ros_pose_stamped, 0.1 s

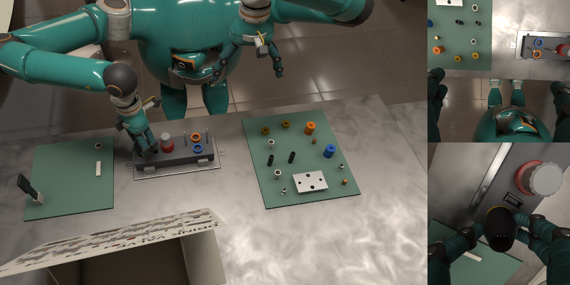R 450 -192 88, 1 1 -100, 82 57 1, 34, tips 0 -26 145, 12 26 147, -12 26 147. L 431 86 289, 0 0 -100, 0 -100 0, 126, tips 0 75 145, 12 -74 147, -12 -74 147. Base. Camera 979 -81 821, -56 9 -82, 16 99 1
right_pose: {position: {x: 0.4503, y: -0.1916, z: 0.0878}, orientation: {x: 0.463, y: 0.886, z: 0.004, w: 0.001}}
right_gripper: {position: 0.0344}
right_thumb: {thumb_x: 0.0000, thumb_y: -0.0255, thumb_z: 0.1451}
right_index: {index_x: 0.0115, index_y: 0.0256, index_z: 0.1466}
right_middle: {middle_x: -0.0115, middle_y: 0.0265, middle_z: 0.1468}
left_pose: {position: {x: 0.4308, y: 0.0864, z: 0.2891}, orientation: {x: 1.000, y: 0.000, z: 0.000, w: 0.000}}
left_gripper: {position: 0.1261}
left_thumb: {thumb_x: 0.0000, thumb_y: 0.0751, thumb_z: 0.1454}
left_index: {index_x: 0.0115, index_y: -0.0741, index_z: 0.1465}
left_middle: {middle_x: -0.0115, middle_y: -0.0741, middle_z: 0.1465}
base: {forward: 0.0000, left: 0.0000, turn_left: 0.000}

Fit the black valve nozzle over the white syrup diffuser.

right_pose: {position: {x: 0.4501, y: -0.1931, z: 0.0869}, orientation: {x: 0.548, y: 0.837, z: 0.005, w: 0.002}}
right_gripper: {position: 0.0197}
right_thumb: {thumb_x: 0.0000, thumb_y: -0.0130, thumb_z: 0.1414}
right_index: {index_x: 0.0115, index_y: 0.0128, index_z: 0.1437}
right_middle: {middle_x: -0.0115, middle_y: 0.0152, middle_z: 0.1441}
left_pose: {position: {x: 0.4309, y: 0.0860, z: 0.2891}, orientation: {x: 1.000, y: 0.000, z: 0.000, w: 0.000}}
base: {forward: -0.0002, left: 0.0001, turn_left: 0.000}
